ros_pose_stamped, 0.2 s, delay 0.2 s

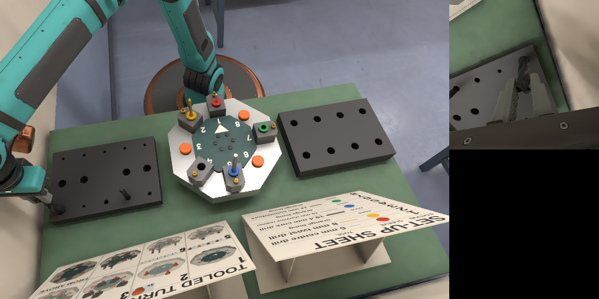R 675 -357 128, 0 0 -100, 1 -100 0, 19. Camera 905 34 777, -47 4 -88, 3 100 3
pose: {position: {x: 0.6748, y: -0.3571, z: 0.1282}, orientation: {x: -1.000, y: -0.003, z: -0.002, w: 0.001}}
gripper: {position: 0.0185}

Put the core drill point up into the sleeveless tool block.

pose: {position: {x: 0.6702, y: -0.3288, z: 0.1919}, orientation: {x: -1.000, y: -0.011, z: -0.001, w: 0.000}}
gripper: {position: 0.0000}
